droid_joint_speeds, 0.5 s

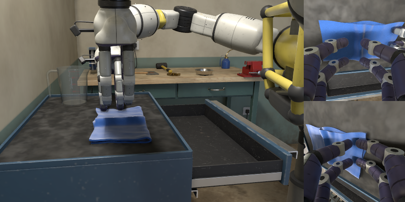R joints 106 25 -104 85 136 -64 121, 700 25 994, -19 55 -82, 25 -78 -58, 7, tips 29 -16 234, 29 16 234, -29 16 234, -29 -17 234. L joints 122 39 -105 107 -64 81 -8, 627 195 1069, 4 -14 -99, 31 -94 14, 30, tips 29 28 234, 29 -28 235, -29 -28 234, -29 28 235. Torso joints 565. Camera 404 945 1242, 16 -96 -24, -99 -16 0

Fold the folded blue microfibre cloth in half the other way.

[0.01, 0.00, 0.00, 0.01, 0.01, -0.01, 0.01, 0.94, 0.000, 0.000, 0.000, 0.000, 0.000, 0.000, 0.000, 0.000, 0.000, 0.000, 0.000, 0.000, 0.01, 0.00, -0.01, 0.00, 0.01, 0.00, -0.01, 0.85, 0.000, 0.000, 0.000, 0.000, 0.000, 0.000, 0.000, 0.000, 0.000, 0.000, 0.000, 0.000, -0.003]
